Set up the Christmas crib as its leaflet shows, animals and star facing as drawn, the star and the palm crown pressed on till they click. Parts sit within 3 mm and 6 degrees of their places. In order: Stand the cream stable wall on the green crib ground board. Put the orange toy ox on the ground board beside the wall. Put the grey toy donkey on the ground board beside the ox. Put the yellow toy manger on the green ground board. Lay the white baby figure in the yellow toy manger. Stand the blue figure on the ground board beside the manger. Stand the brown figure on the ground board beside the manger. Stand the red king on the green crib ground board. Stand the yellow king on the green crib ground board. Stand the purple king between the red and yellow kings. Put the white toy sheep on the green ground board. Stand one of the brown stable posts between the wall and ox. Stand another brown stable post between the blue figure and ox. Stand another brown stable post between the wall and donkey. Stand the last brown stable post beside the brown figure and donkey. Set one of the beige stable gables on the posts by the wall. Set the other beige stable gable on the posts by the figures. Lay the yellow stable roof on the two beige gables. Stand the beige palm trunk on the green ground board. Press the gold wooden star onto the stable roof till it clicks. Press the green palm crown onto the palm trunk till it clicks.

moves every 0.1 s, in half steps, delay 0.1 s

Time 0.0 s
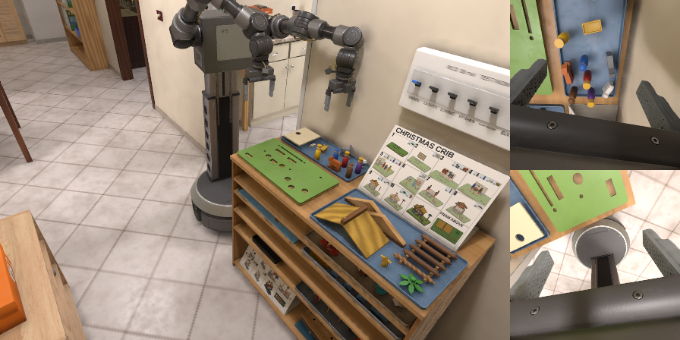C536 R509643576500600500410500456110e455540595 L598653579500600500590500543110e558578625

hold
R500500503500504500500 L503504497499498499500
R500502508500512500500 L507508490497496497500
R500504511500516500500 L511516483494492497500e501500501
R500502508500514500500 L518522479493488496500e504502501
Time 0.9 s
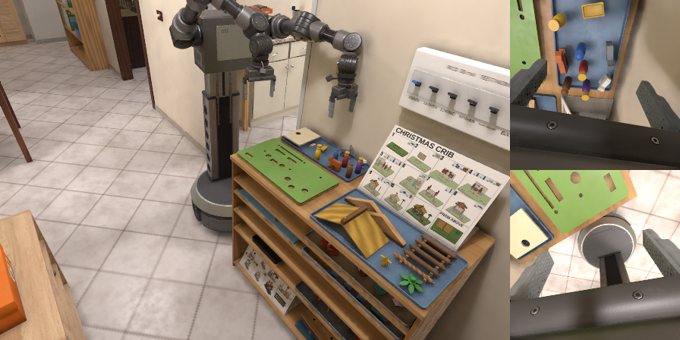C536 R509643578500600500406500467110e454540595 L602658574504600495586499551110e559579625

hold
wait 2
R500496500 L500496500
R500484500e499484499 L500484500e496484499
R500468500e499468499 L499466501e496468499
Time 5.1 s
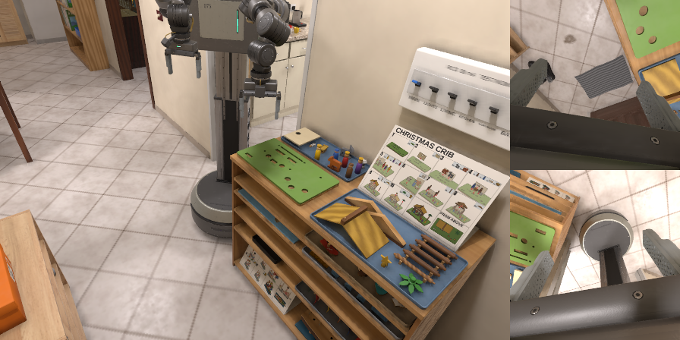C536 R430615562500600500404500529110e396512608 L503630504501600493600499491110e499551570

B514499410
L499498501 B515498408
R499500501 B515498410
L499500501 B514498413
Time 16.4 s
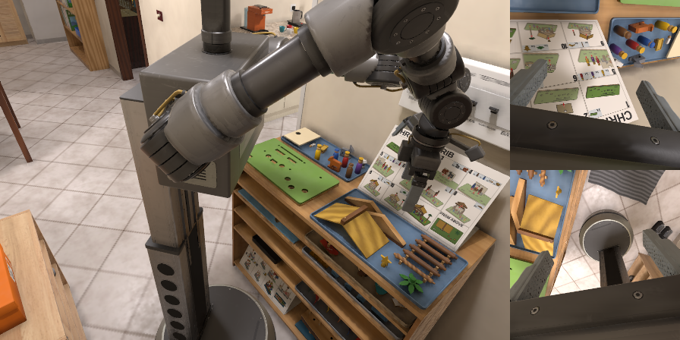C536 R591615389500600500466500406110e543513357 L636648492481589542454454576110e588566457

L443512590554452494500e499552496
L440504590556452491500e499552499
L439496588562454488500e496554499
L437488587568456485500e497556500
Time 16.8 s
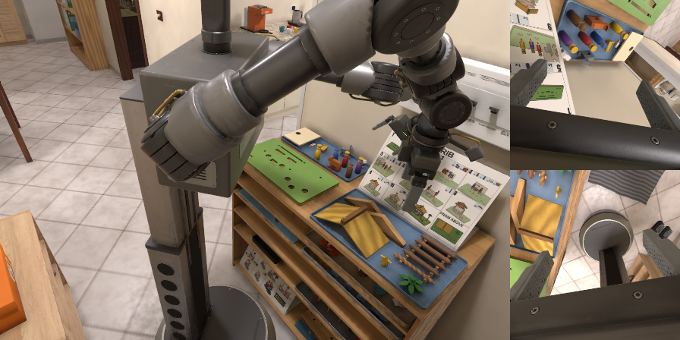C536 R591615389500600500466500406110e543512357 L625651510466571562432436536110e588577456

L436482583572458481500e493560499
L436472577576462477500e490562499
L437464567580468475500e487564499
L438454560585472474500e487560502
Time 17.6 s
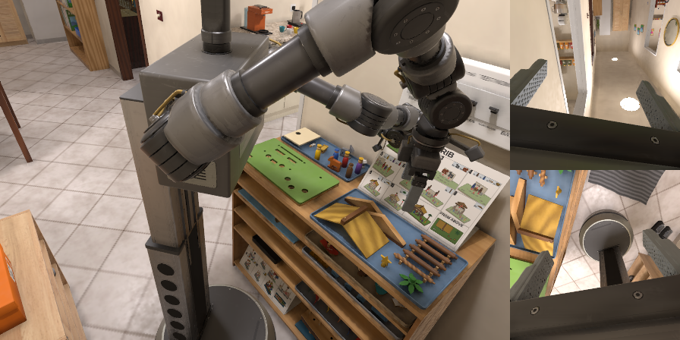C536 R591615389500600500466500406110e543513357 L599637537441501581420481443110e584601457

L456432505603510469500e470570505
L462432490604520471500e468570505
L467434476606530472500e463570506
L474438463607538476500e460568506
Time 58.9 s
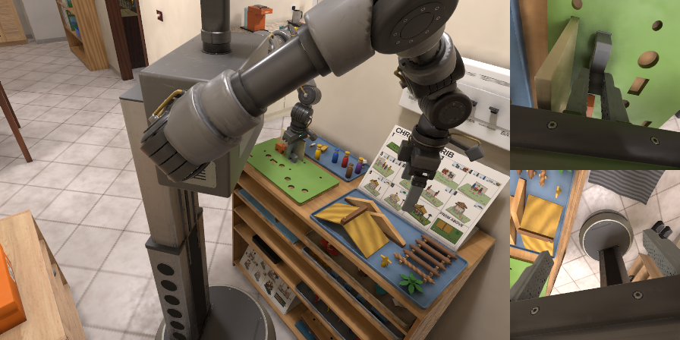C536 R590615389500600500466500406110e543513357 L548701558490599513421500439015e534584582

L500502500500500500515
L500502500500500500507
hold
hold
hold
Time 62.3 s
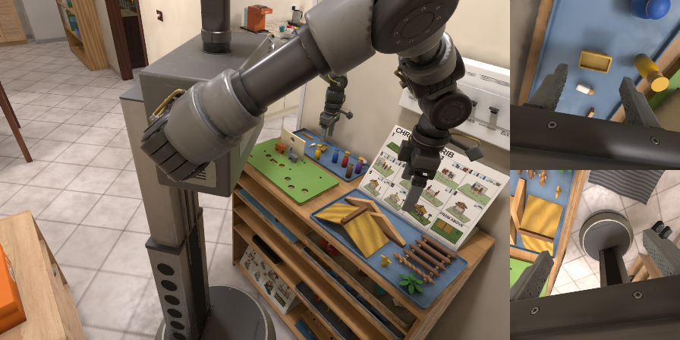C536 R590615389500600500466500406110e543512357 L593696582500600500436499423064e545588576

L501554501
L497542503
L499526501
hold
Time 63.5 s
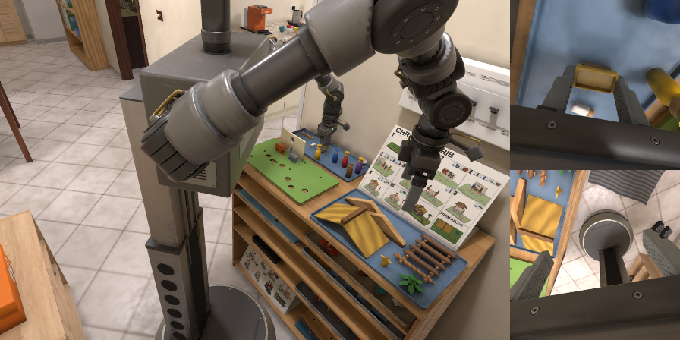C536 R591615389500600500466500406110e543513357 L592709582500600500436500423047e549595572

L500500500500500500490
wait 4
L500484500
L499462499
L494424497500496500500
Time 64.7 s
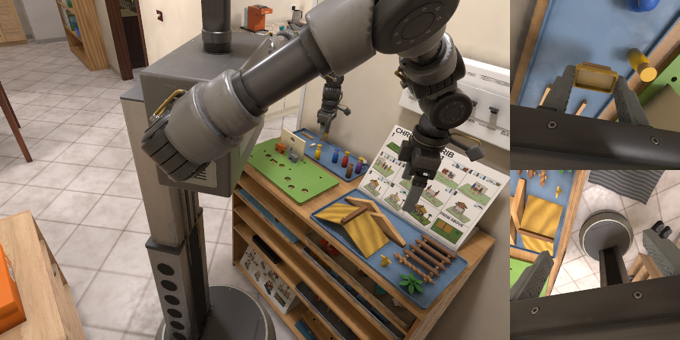C536 R591615389500600500466500406110e543513357 L588688580501600500445501417047e539583580

L389436444496434493500
L381450442496430493500
L378454445496428493500e390450521
L376458446493426493500
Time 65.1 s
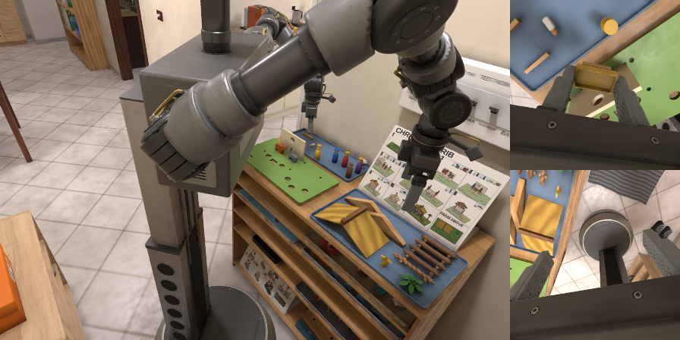C536 R590615389500600500466500406110e543513357 L567675570507600501486502401047e518571587

L376462443493426493500
L375470445493426493500
L379486446491428492500e407470495
L399532454493440493500
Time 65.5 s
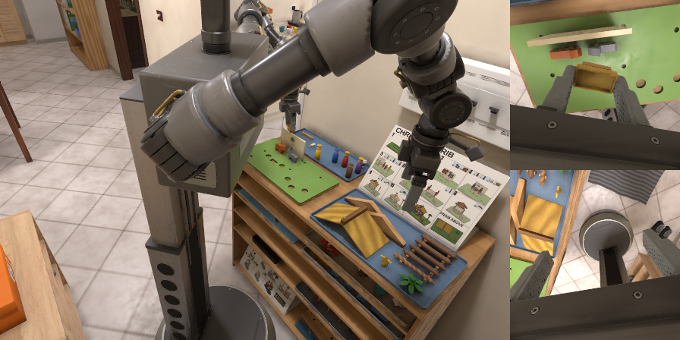C536 R590615389500600500466500406110e543513357 L542668558512599502536497407047e498561587

L426580464494456494500
L460612483497476497500
L487622499499490499500e592560506
L500606506e626550497
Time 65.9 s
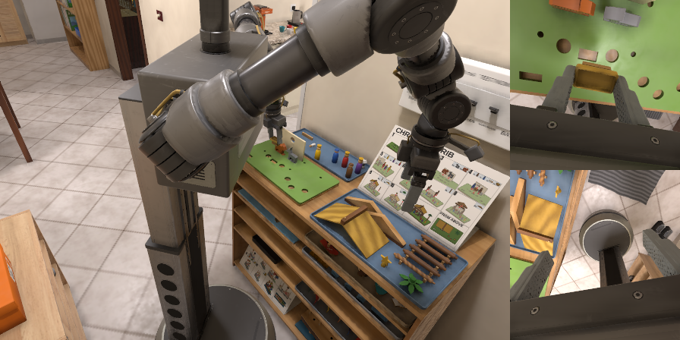C536 R590615389500600500466500406110e543512357 L530684552516599503560493420047e494567588

L500586503e627544488
L499556499e586538486
L500532497e552526490
L499514499
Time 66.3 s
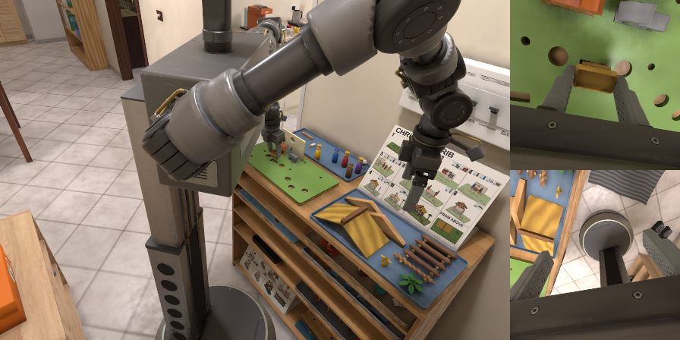C536 R591615389500600500466500406110e543512357 L530700552515599503560493420047e517576587

hold
hold
hold
hold
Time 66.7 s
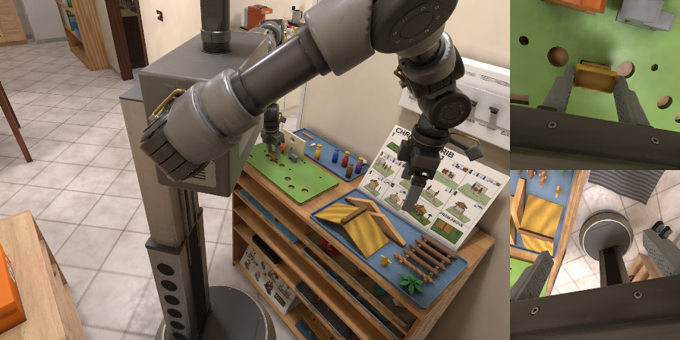C536 R590615389500600500466500406110e543512357 L530701552516599503560493420047e520578586

L500500500
hold
L497506500
L499510499
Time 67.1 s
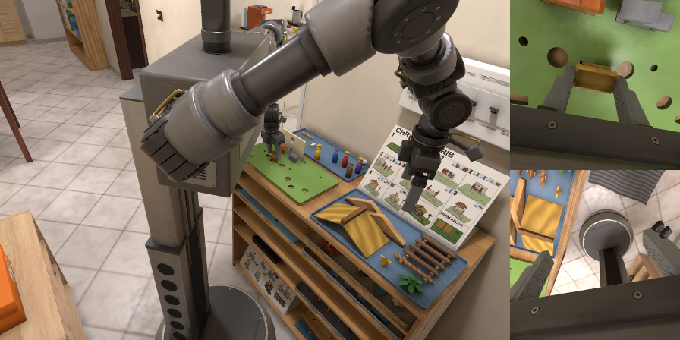C536 R590615389500600500466500406110e543512357 L530701552516599503560493420047e520578586

L499514499
L499512499
L497508500
L497504503
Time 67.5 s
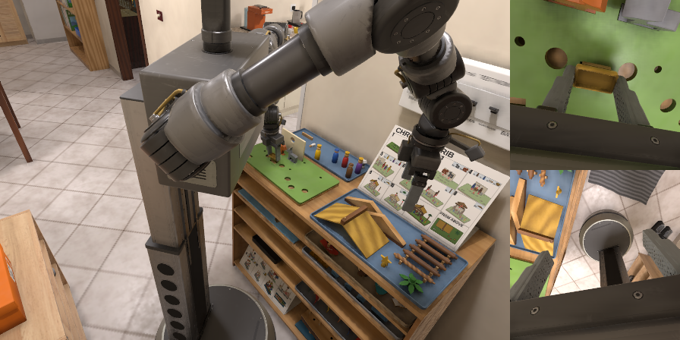C536 R591615389500600500466500406110e543512357 L530704552516599503560493420047e523580585

L499502504501500501500
L499502504503500503500
L499502501507498504500
L496504499510498507500
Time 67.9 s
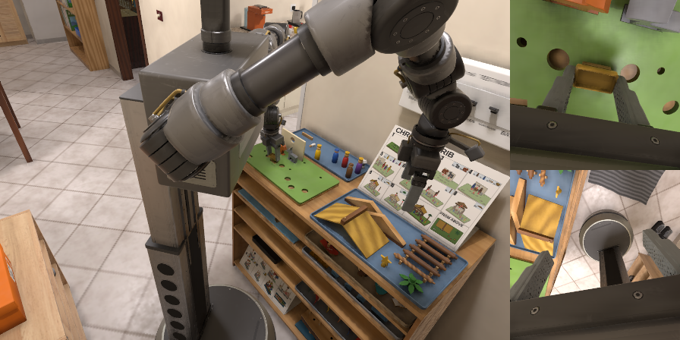C536 R590615389500600500466500406110e543512357 L529704553514599504560494420047e524580585

L497504497
L497502497
L496502496
L494504494499502501500
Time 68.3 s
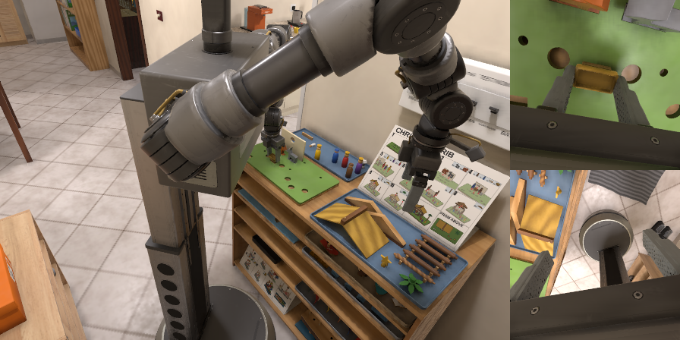C536 R591615389500600500466500406110e543512357 L529705552512599508561499421047e526582584

L499506496494502506500
L501508499493500510500
L503510500490500513500
L501510501492500511500
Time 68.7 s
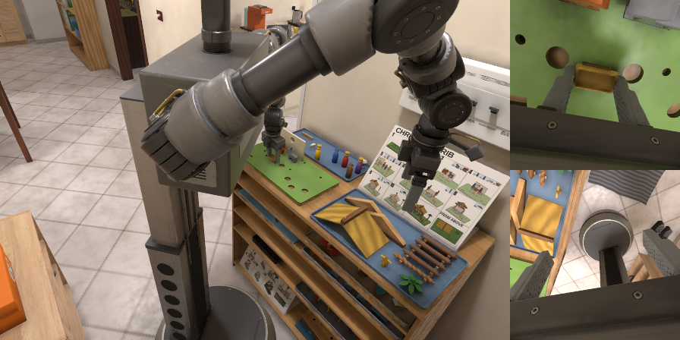C536 R591615389500600500466500406110e543512357 L529706552507600504561499420047e527582584

L501506501494500509500
hold
hold
hold
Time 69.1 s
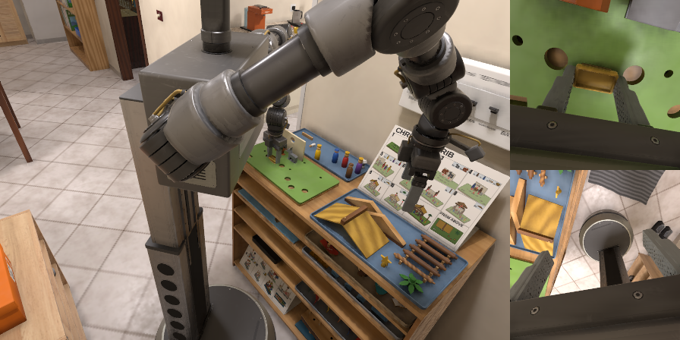C536 R590615389500600500466500406110e543512357 L529707552502600501560499420047e527582584

L501502501499500499514
L501502501499500499508
hold
hold
hold
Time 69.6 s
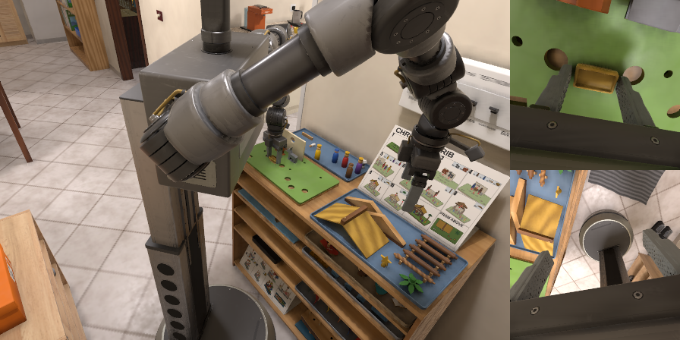C536 R590615389500600500466500406110e543512357 L529707552503600500560498420055e527582584

hold
hold
L499500499
hold
hold
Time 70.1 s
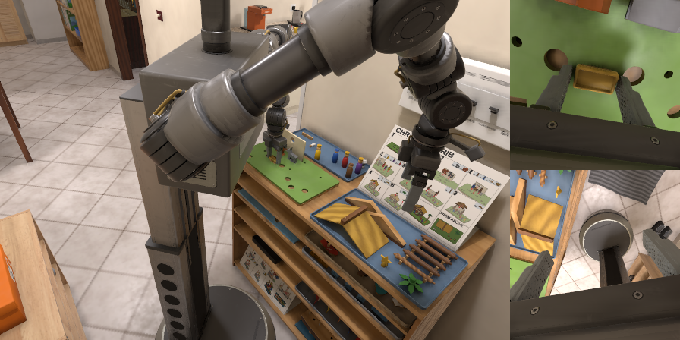C536 R590615389500600500466500406110e543512357 L529707552503600500560498420055e527582584

hold
L500482500
L500460500
Re500500500 L500424503e432446520
L506396508500500500468e420426516
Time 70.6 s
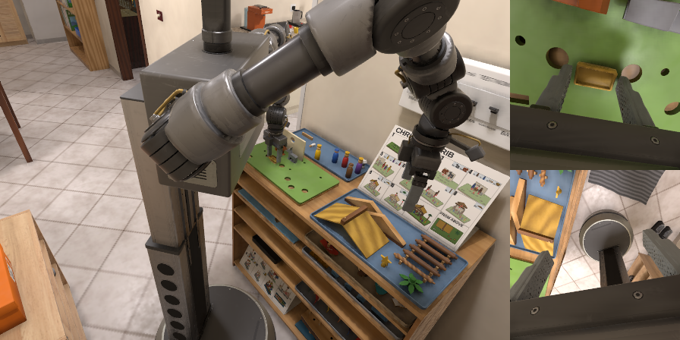C536 R591615389500600500466500406110e543512357 L529704552503600500560498420055e523579585

L526386528e418422512
L554400542e434442505
L583434561501502501500e467474502
L603470575
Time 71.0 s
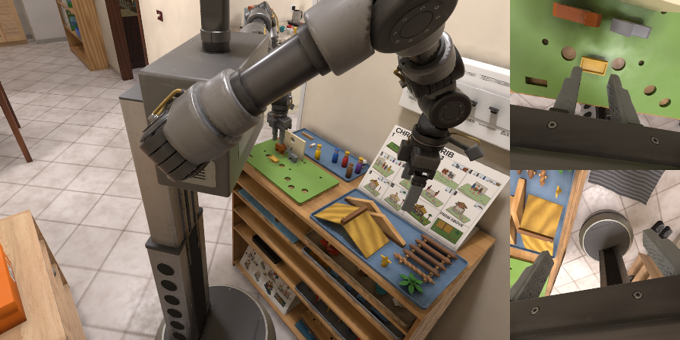C536 R590615389500600500466500406110e543512357 L534683557503600500560498420025e507565588

L618490580500502503500
L618498577499502504500
L614496578500504503500
L610496582501504501500
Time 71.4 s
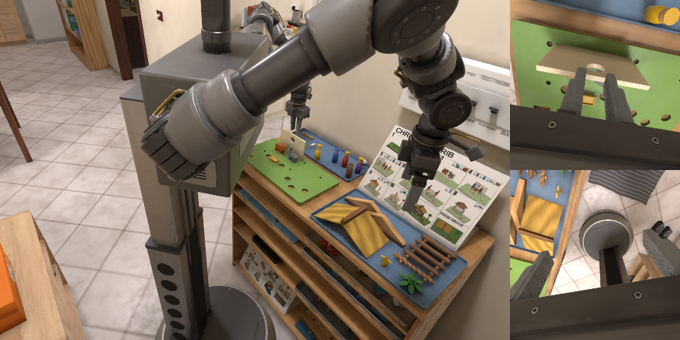C536 R591615389500600500466500406110e543512357 L555679573501600500559499419023e512567587

L607502582
L601514577501502501500
L574538556
L543560534
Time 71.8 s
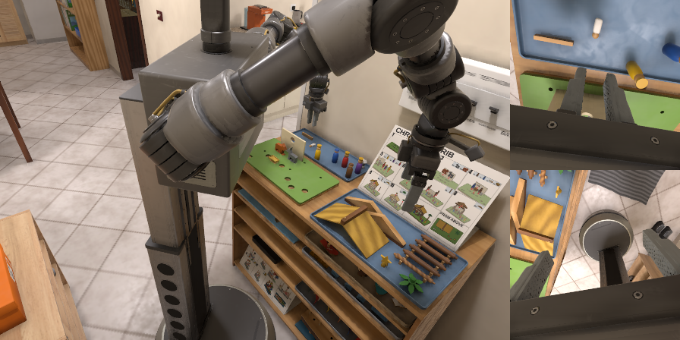C536 R590615389500600500466500406110e543512357 L576679590500600499557500418023e526575585

L514558517
L501540504501502499500
hold
L497506497
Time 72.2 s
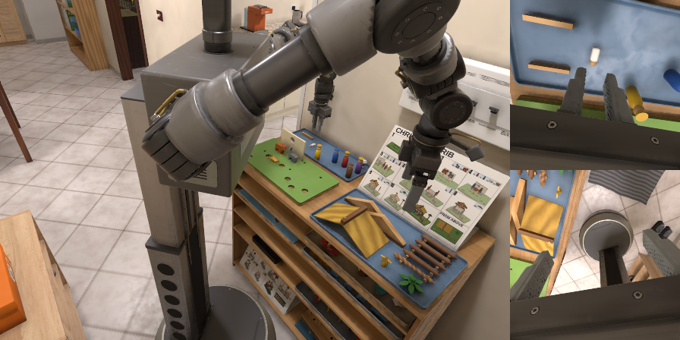C536 R591615389500600500466500406110e543512357 L582690595499600499557500418023e535582582

L500500500
hold
hold
hold
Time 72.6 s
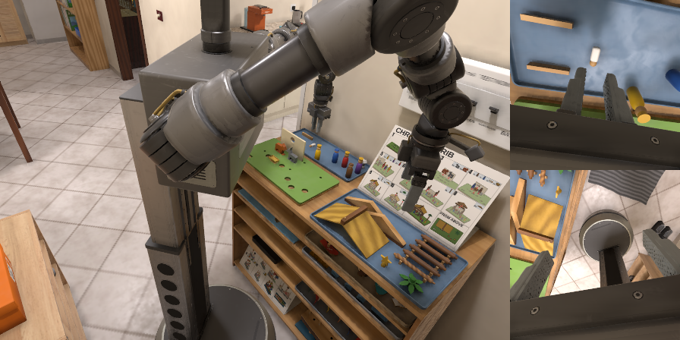C536 R590615389500600500466500406110e543512357 L582690594500600500556500417023e535582581

L499514499
L497532497
L499560496
L503576497
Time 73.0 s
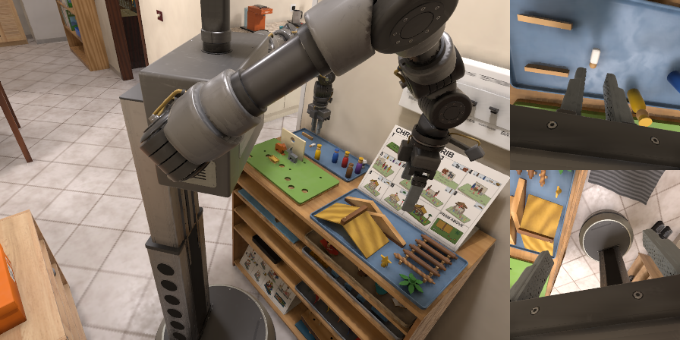C536 R590615389500600500466500406110e543512357 L581693594500600500556500417023e536584581

L504578499
L503566497
L500544497
L499526499
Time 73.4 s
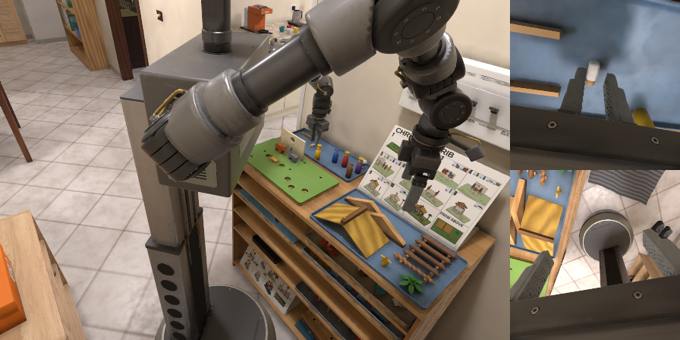C536 R591615389500600500466500406110e543512357 L582708594500600500556500417023e542593576

L497512500
hold
hold
L501498501500500500497
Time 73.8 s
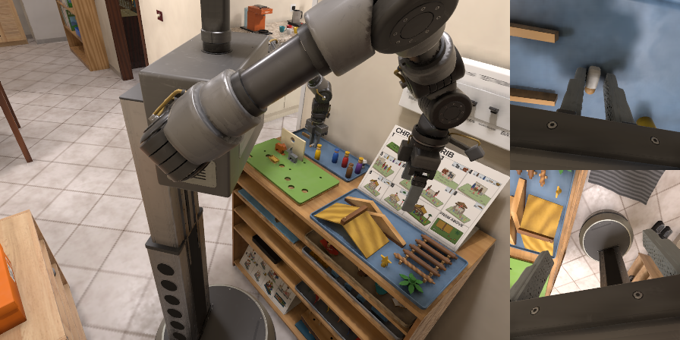C536 R590615389500600500466500406110e543512357 L582712594500600500556500417023e543596575

L500498500500500500508
L500500500500500500497
L499500499
hold
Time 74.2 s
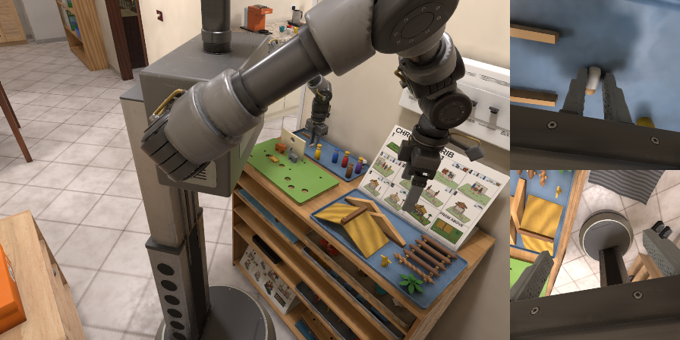C536 R591615389500600500466500406110e543512357 L582712594500600500556500417020e543596575

L500498500500500500496
L500500500500500500508
L500500500500500500508
L500500500500500500497
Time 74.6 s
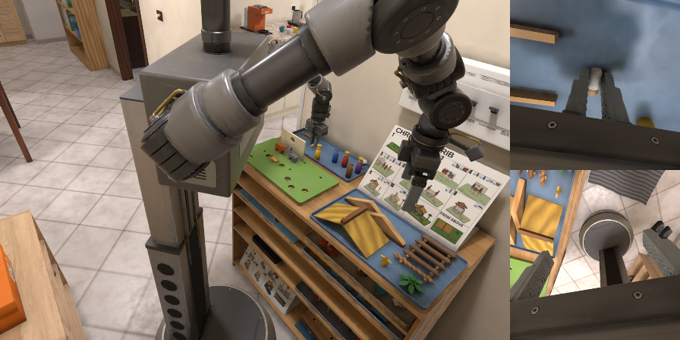C536 R591615389500600500466500406110e543512357 L582712594500600500556500417016e543596575

hold
L500498500500500500497
hold
hold
L499500499
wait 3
L500482500
L499460499
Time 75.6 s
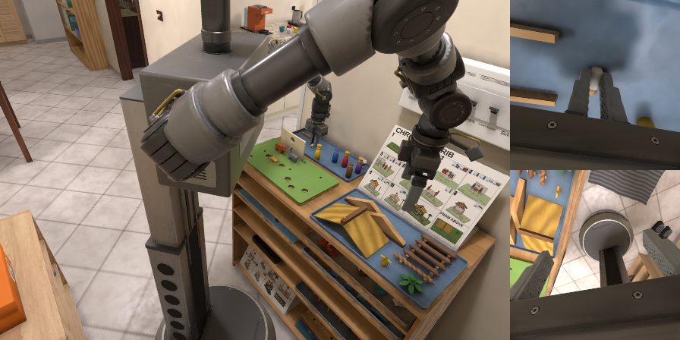C536 R591615389500600500466500406110e543512357 L582712594500600500556500417013e543596575

L497426497500496500500
L489402492500490500500
L469386480500474500500
L443390467500456500500
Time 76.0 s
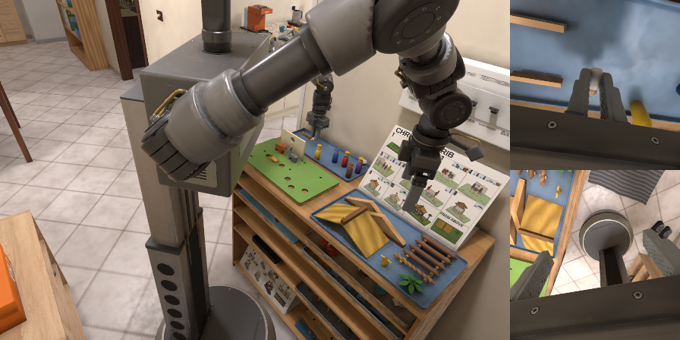C536 R591615389500600500466500406110e543512357 L581699593500600500559500419013e538587580

L420410450500436500500
L407432437499422501500e413440526
L400448430499412501500e413452521
L400456430499410501500
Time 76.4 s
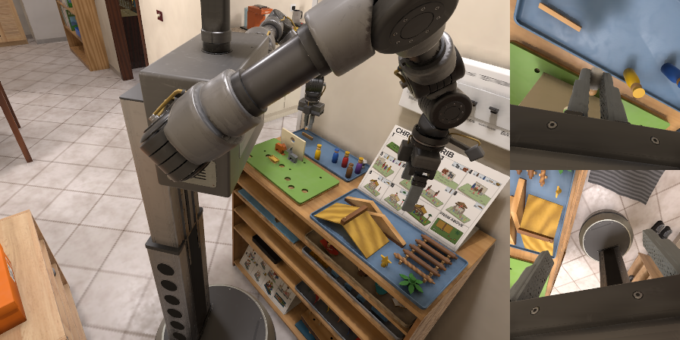C536 R590615389500600500466500406110e543513357 L570682585500600501582500442013e520571586

L396458426499410501500
L392460422499410501500
L392466422499410501500
L392482425499410501500
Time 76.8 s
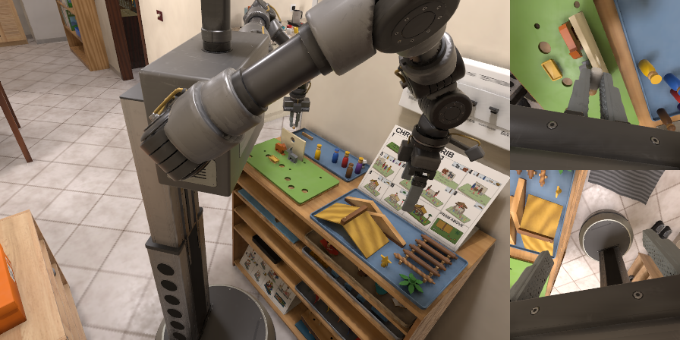C536 R591615389500600500466500406110e543512357 L550673571500600501600500500013e505563588

L410528437499424501500
L433576454497444500500e520530503
L466610475497470500500e557558502
L487616493
